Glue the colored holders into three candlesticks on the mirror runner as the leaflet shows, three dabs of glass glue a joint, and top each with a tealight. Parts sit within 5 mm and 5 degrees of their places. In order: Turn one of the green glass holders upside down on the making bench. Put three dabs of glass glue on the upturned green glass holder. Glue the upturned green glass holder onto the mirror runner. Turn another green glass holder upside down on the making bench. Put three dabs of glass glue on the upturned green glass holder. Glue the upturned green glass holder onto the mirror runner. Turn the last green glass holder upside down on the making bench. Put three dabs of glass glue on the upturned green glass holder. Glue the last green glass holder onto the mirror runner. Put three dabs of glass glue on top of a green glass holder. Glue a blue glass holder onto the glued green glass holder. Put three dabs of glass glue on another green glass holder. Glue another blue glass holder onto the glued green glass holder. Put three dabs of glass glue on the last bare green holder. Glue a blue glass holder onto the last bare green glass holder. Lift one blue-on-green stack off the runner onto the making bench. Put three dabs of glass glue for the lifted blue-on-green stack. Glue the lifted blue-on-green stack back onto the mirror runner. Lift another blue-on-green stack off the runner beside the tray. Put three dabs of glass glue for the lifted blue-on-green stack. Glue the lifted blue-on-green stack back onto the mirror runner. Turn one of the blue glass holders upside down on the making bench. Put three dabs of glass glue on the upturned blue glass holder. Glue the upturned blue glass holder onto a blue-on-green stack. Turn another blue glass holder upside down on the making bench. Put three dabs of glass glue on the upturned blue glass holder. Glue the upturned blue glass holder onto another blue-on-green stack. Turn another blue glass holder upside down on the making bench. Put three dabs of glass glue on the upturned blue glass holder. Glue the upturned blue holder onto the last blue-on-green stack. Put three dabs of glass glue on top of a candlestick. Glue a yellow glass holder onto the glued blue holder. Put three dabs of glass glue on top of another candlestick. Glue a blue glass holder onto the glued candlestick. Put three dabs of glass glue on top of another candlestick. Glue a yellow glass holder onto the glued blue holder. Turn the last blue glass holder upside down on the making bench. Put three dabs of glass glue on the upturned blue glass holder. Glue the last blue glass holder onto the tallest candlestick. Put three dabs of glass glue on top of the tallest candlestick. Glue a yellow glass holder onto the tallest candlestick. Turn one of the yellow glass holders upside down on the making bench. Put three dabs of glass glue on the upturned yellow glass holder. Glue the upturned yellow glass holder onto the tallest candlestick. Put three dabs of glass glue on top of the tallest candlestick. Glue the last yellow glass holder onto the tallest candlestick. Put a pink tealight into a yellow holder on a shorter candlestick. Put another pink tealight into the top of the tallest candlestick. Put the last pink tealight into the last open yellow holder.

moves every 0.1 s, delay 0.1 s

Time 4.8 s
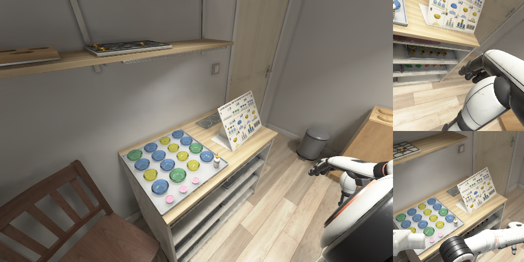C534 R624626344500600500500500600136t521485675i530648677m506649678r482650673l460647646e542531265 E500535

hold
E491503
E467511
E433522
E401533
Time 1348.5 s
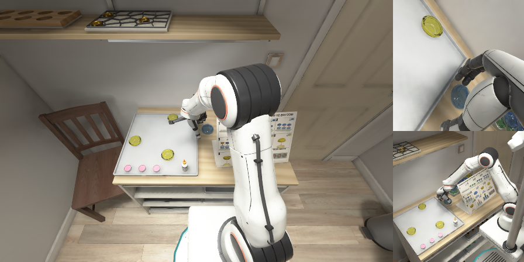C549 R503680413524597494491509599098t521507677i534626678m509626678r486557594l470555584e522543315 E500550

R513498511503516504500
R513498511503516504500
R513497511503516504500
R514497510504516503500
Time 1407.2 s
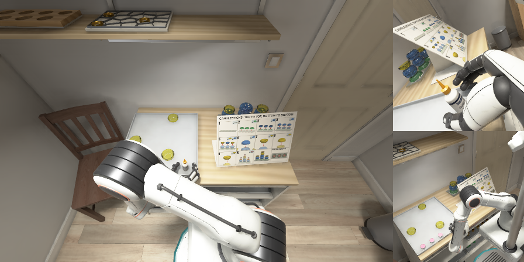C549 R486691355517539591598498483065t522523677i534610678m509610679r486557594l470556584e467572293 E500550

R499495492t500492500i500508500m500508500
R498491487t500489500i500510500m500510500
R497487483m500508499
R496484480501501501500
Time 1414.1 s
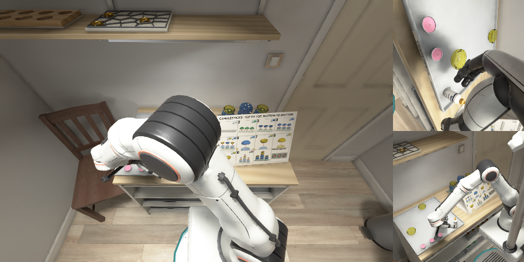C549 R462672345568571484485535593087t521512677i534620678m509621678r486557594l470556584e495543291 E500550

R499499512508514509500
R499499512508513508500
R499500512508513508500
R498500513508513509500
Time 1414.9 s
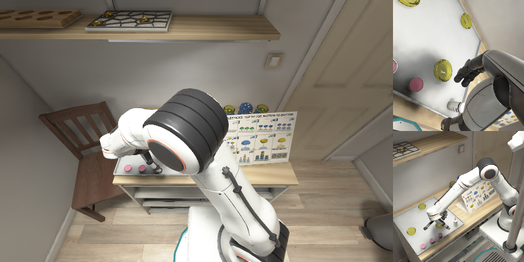C549 R459674356539590481520512597087t521512677i534620678m509621678r486557594l470556584e498542294 E500550

R502499515508514508500
R502499515508514508500
R502499515508514507500
R503498514508514507500
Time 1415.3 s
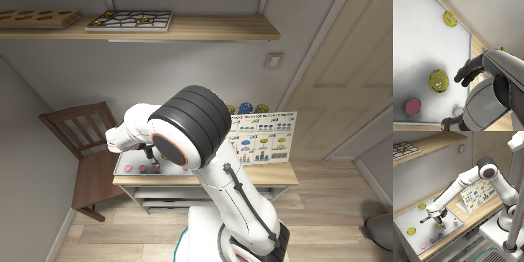C549 R458674363524596484539506592087t521512677i534620678m509621678r486557594l470556584e499542296 E500550

R503498515508514507500
R503498516508514507500
R504500516507513507500
R505501515507513507500
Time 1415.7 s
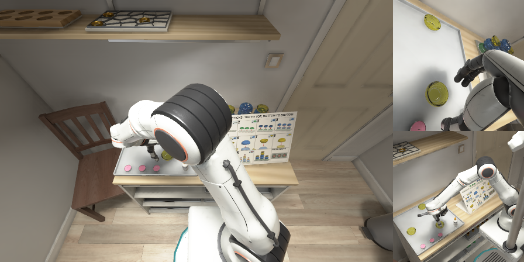C549 R458674370510599492558501581087t521512677i534620678m509621678r486557594l470556584e499543298 E500550

R505504512506511506500
R503508508504507504500
R502515504503504502500
R501518501
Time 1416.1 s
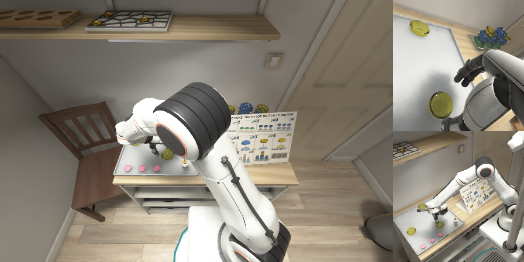C549 R459676376501600499570500571087t521512677i534620678m509621678r486557594l470556584e499544301 E500550

R500518500501501500500
R501515500
R502511499
R502506498
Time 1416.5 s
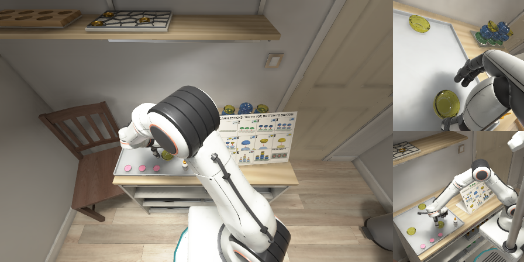C549 R459684377501600500572499569087t521512677i534620678m509621678r486557594l470556584e496548304 E500550

hold
hold
hold
hold
R501502499
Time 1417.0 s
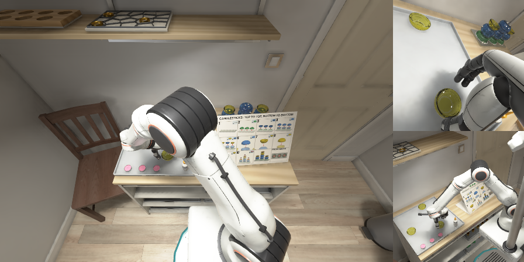C549 R459686377500600501572499570087t521512677i534620678m509621678r486557594l470556584e495549304 E500550

R501506499
R501509499
R501511499
R501511499
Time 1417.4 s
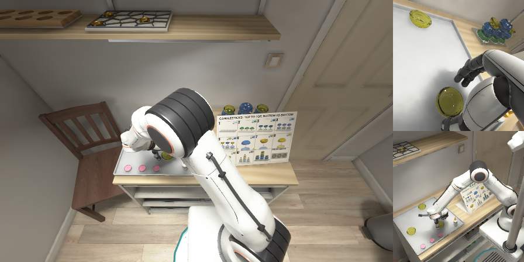C549 R459689377501600500572499569087t521512677i534620678m509621678r486557594l470556584e494550305 E500550

R501510499
R501508499
R501506499
R501504500
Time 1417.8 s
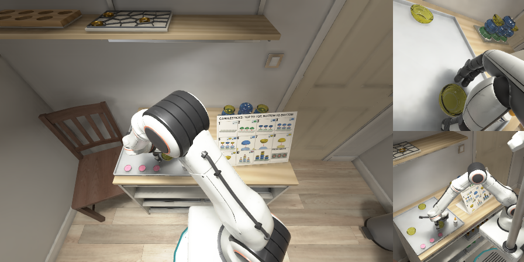C549 R459694376501600500572499569087t521512677i534620678m509621678r486557594l470556584e492552307 E500550

R501503500
hold
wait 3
Rt500503499i500498499m499497500
Rt500505499i500496499m499495500
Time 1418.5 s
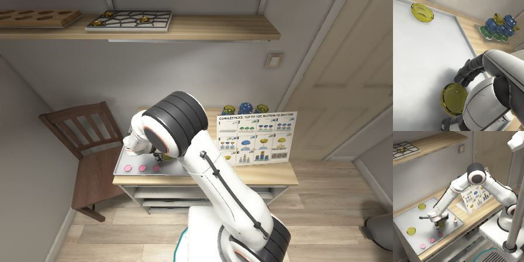C549 R459695377500600501572499569087t521512677i534620678m509621678r486557594l470556584e491553307 E500550

Rt500505500i500495500m500495500
Rt500505500i500494500m500495500
Rt500504500i500495500m500495500
Rt500504500i500495500m500495500
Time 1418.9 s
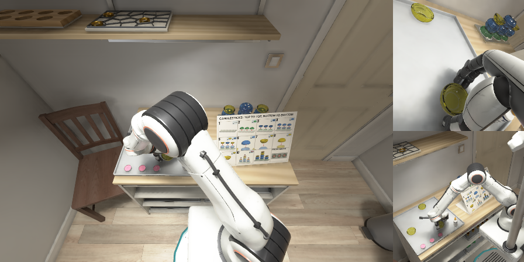C549 R459695377500600501572499569074t522519676i534613678m509615678r486557594l470556584e491553307 E500550

Rt500504500i500495500m500495500
Rt500502500i499500500m500499500
Rt500507500i499498500m500498500r500500497l500500498
Rt500512499i499496500m500496499r500500496l500500496
Rt500513499i500495500r500500496l501501496
Rt500513499i500493500m500493499r500500496l501501496
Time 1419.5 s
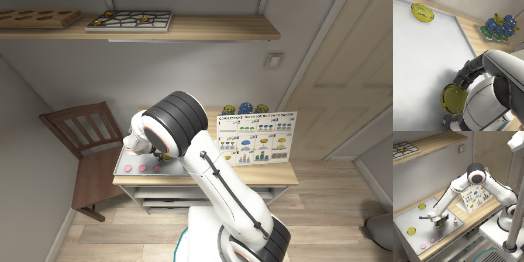C549 R459695377500600500572499569069t522521677i534611678m509612678r486557591l470556582e491553307 E500550

Rt501513499r500500496l501501496
Ri499493499r500500496
Rr500501496l500501497
Rr500501496l500501497
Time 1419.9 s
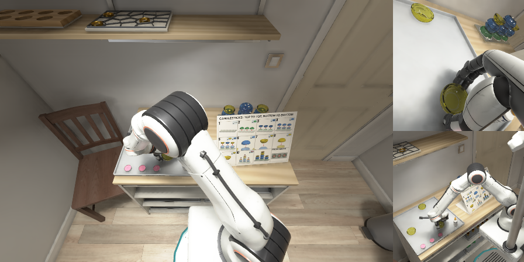C549 R459695377500600501572499569068t521521677i534611678m509611678r486557586l470557577e491553307 E500550

hold
Rr499501497l500501497
R501498499
R501496499
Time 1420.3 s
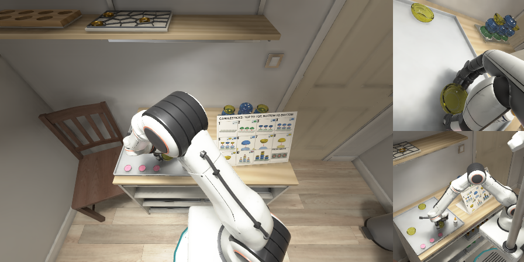C549 R459695377500600500572499569068t521521677i534611678m509611678r486558582l470558574e491553307 E500550

R501492499r500502498l500501499
R500488499
R501483500
R502479501r499502499
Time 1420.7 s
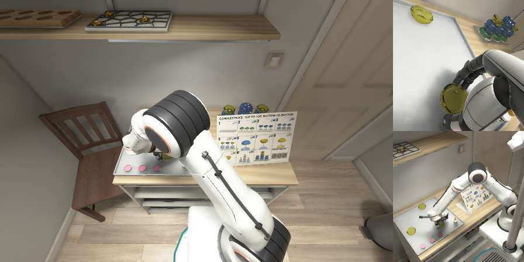C549 R459692376500600501572499570068t521521677i534610678m509611678r486560580l469560572e492552306 E500550

R504479506
R507481512
R514482522
R518482530500499500500
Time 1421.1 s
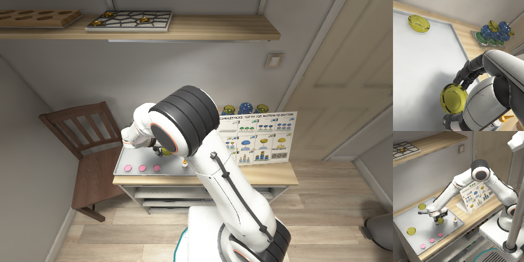C549 R461684379500600501572499570068t522521677i534610678m509611678r485561579l469560572e496548305 E500550

R521484534
R521486534
R522486535501499500500
R522485535
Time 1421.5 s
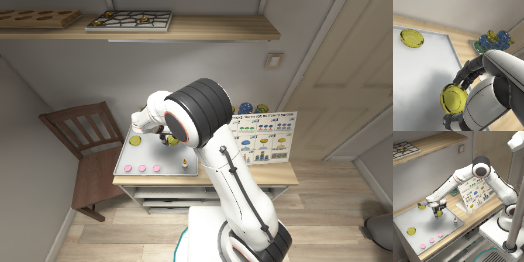C549 R469678394500600500571500570068t522521677i534610678m509611678r485561579l469560572e502547309 E500550

R523484535
R524484535501499500500
R524484535
R523484535
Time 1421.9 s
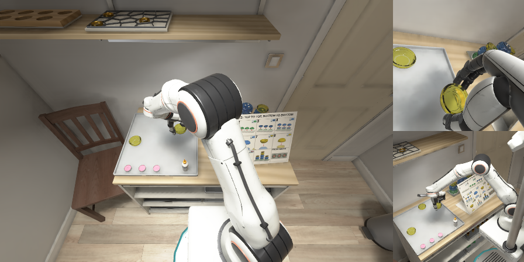C549 R479672409500600500570500571068t522521677i534610678m509611678r485561579l469560572e508547314 E500550

R524485534501499499500
R526486532
R530486528
R533487525501499500500
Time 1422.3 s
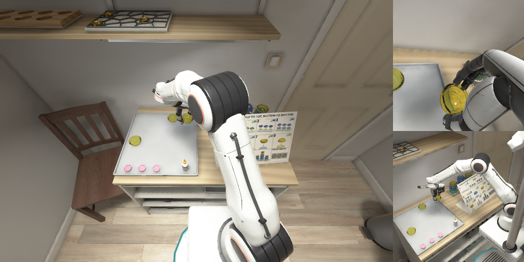C549 R489666425501600499569500572068t522521677i534610678m509611678r485561579l469560572e512549319 E500550

R538488521
R540488518
R541487516
R541486515501499500500
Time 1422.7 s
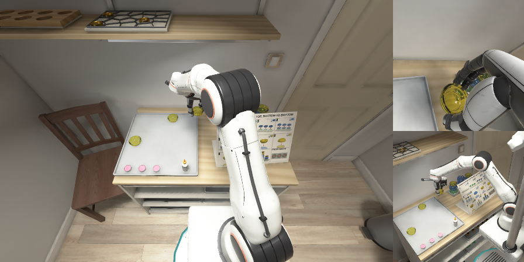C549 R505661435501600499568500573068t522521677i534610678m509611678r485561579l469560572e519549322 E500550

R541485515
R539485515501499500500
R539486514
R542487514
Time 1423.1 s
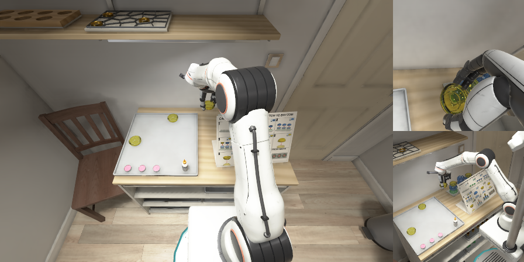C549 R522655442500600499567500574068t522521677i534610678m509611678r485561579l469560572e526548323 E500550

R543488512501499500500
R541491510
R542493507
R543497503501500499500
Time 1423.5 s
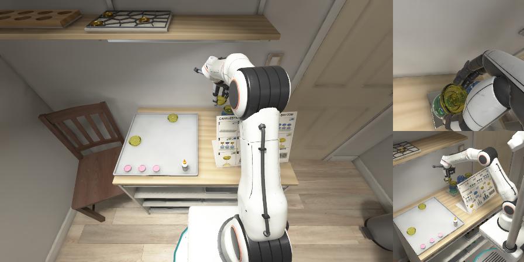C549 R540651448500600500566500575068t522521677i534610678m509611678r485561579l469560572e533548324 E500550

R545500501501499499500
R545501501
R545501500
R544499500
